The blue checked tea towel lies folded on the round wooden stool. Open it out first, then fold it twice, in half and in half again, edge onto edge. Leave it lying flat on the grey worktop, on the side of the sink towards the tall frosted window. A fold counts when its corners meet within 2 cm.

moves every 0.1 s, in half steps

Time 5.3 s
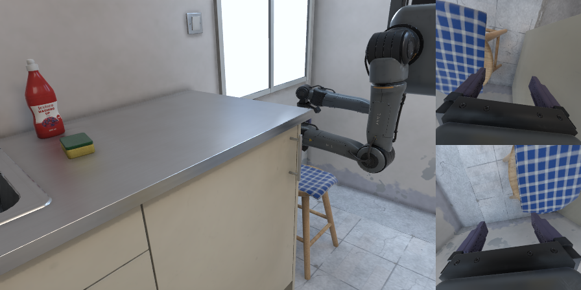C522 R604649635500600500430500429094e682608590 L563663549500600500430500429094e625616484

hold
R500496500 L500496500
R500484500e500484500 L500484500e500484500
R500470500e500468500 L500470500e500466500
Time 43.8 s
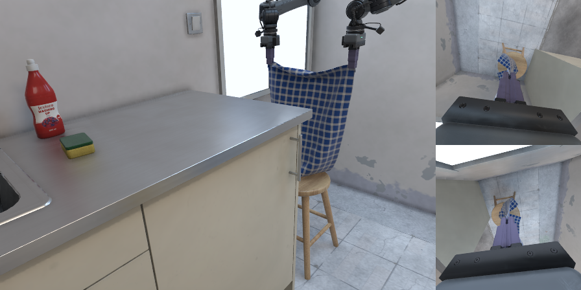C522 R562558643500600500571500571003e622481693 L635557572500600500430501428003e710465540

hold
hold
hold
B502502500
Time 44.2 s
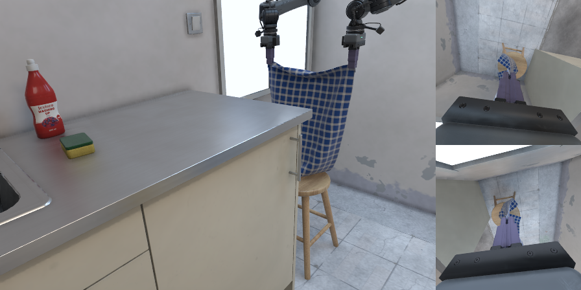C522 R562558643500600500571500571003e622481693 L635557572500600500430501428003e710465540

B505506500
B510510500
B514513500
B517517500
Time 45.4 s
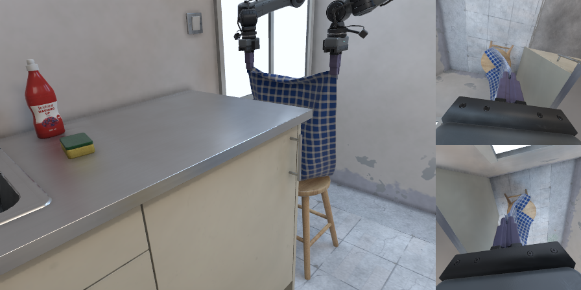C522 R532558612500600500570500571003e592481662 L605557541500600500431501428003e680465509

B544544500
B546545500
B548547501
B549549501
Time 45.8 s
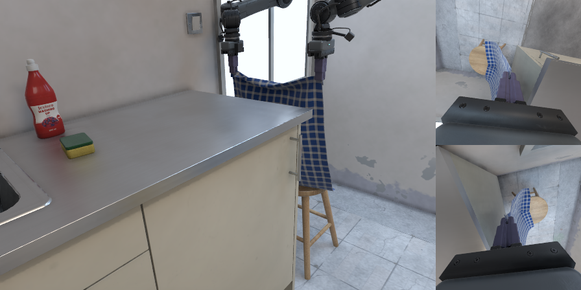C522 R512558591500600500570500571003e572481642 L585557520500600500431501428003e660465488

B550550500
B551550500
B551551500
B551551501
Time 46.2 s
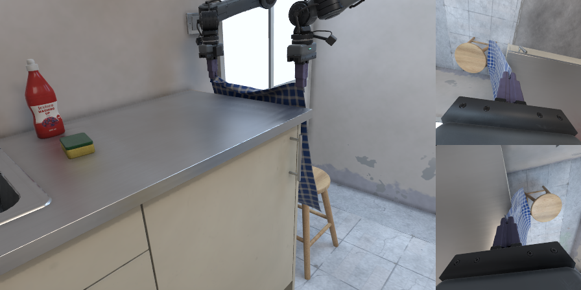C522 R489558568500600500570500571003e550481618 L562557497500600500431501428003e638465465

B551551501
B551550500
B550550500
B549549500
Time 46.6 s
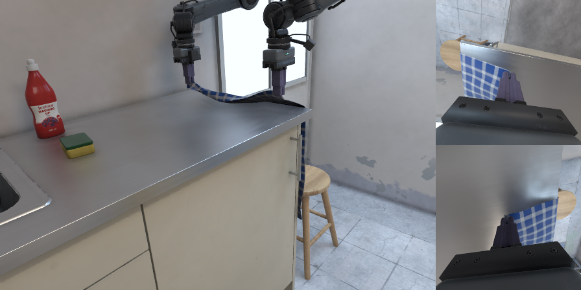C522 R467557545500600500570500571003e527481595 L540557474500600501431501428003e616465443

B548547501
B547546501
B545544500
B542542500
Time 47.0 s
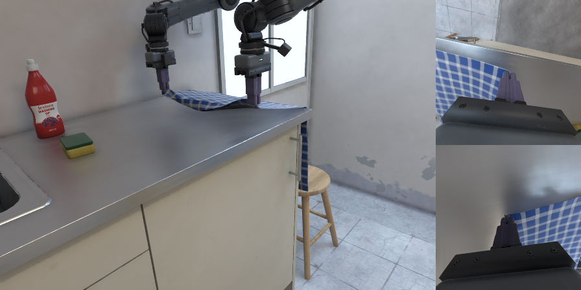C522 R447557523500600500570500571003e507481574 L520557452500600500431501428003e596465422

B539539500
B537537500
B535534500
B532531501
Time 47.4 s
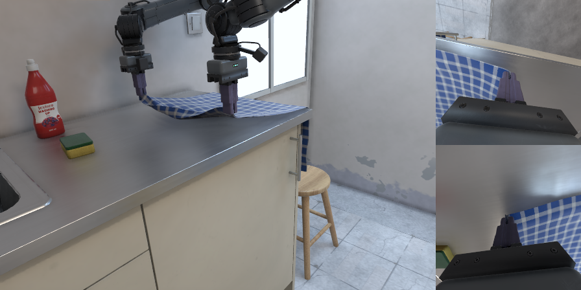C522 R430558506500600500570500571003e490481557 L504557435500600500431501428003e579465405

B528528501
R501500501 B525525500
B521521500
L501500501499500501500 B518518500
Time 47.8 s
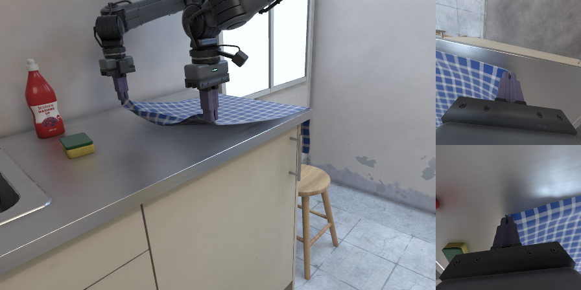C522 R419557495500600500570500571003e479481546 L492557424500600500431501428003e568465393

L501500501 B514514500
B510510500
B506506500
hold
